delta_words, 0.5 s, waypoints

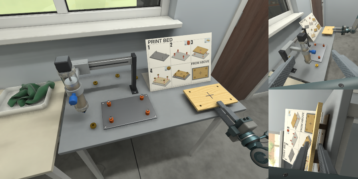R 436 537 435, -25 0 97, 0 100 0, 27. L -385 183 183, 71 44 55, 62 0 -79, 110. Base. Head -14 44. Camera 574, 0 69 72, 100 0 0

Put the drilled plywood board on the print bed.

R left 4 down 1 away 18 tipaway 0 L right 0 B500500500
